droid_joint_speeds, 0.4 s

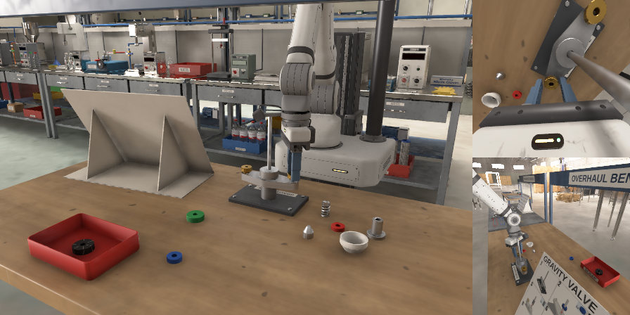R joints -11 17 126 0 37 66, 456 80 91, 0 0 -100, -82 -58 0, 35. Torso joints 505. Base. Camera 1275 421 420, -81 -50 -31, -52 85 -1

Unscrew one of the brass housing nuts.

[0.00, 0.01, 0.00, 0.00, 0.00, 1.74, 0.68, 0.000, 0.000, 0.000, 0.000]
